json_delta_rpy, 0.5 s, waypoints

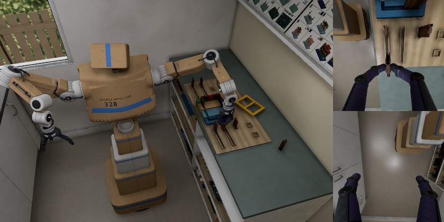R 255 -382 268, 0 0 -100, 0 100 0, 126, tips 0 -74 146, 0 74 147. L 287 596 181, 1 1 -100, 1 100 1, 6, tips 0 11 145, 0 -11 145. Base. Camera 1192 -23 1390, -67 18 -72, 27 96 -1

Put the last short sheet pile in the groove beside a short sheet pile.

{"right": {"position": {"x": -0.3, "y": 0.8, "z": 0.5}, "rotation": {"roll": -0.1, "pitch": -0.1, "yaw": 0.0}}, "left": {"position": {"x": -194.6, "y": -0.4, "z": -3.5}, "rotation": {"roll": -0.1, "pitch": 0.6, "yaw": 0.0}, "grip": 0.00, "thumb": {"thumb_x": 0.0, "thumb_y": -17.9, "thumb_z": -9.1}, "index": {"index_x": 0.0, "index_y": 28.1, "index_z": -15.1}}, "base": {"forward": 0.1, "left": 0.0, "turn_left": 0.0}}
